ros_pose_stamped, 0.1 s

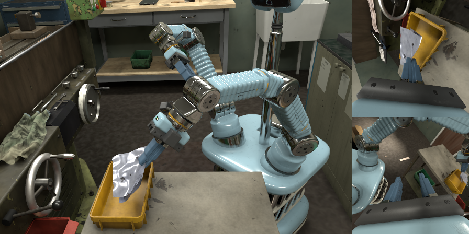R 343 -108 948, 11 83 -55, 83 24 51, 46. L 721 112 898, 69 -25 -68, -57 39 -72, 2. Camera 1044 634 1372, -55 -66 -50, -75 66 -5
right_pose: {position: {x: 0.3433, y: -0.1083, z: 0.9477}, orientation: {x: -0.437, y: -0.766, z: -0.437, w: 0.180}}
right_gripper: {position: 0.0460}
left_pose: {position: {x: 0.7213, y: 0.1123, z: 0.8981}, orientation: {x: -0.458, y: 0.795, z: -0.305, w: 0.257}}
left_gripper: {position: 0.0017}

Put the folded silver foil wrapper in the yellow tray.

right_pose: {position: {x: 0.3437, y: -0.1083, z: 0.9475}, orientation: {x: -0.436, y: -0.766, z: -0.437, w: 0.181}}
left_pose: {position: {x: 0.7434, y: 0.1072, z: 0.8954}, orientation: {x: -0.399, y: 0.827, z: -0.325, w: 0.227}}
left_gripper: {position: 0.0000}
